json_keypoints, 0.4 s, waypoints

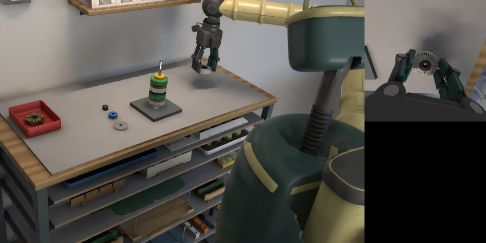R 778 -176 101, 0 0 -100, 0 -100 0, 55. Camera -475 659 756, 73 -45 -52, -46 -88 12
{"arm": {"points": [777.8, -176.8, 220.9, 778.1, -138.6, 101.0, 777.8, -214.0, 100.7]}}

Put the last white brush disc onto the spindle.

{"arm": {"points": [772.9, -166.1, 343.5, 773.1, -131.3, 223.5, 772.9, -200.9, 223.4]}}
